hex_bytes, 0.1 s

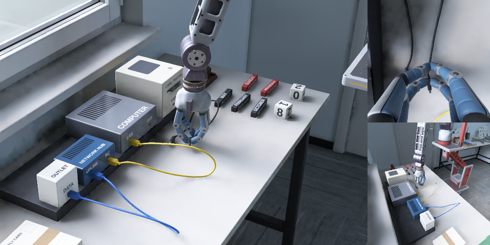R 45 893 1434, 0 100 0, 96 0 -27, 0, tips 19 0 145, 18 6 147, -18 8 145, -18 -9 146. Base. Camera 1661, 1 51 86, 100 -2 0

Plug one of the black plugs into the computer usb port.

80485A7F28028007EFFFF800800800800800800800800800800800800800800800
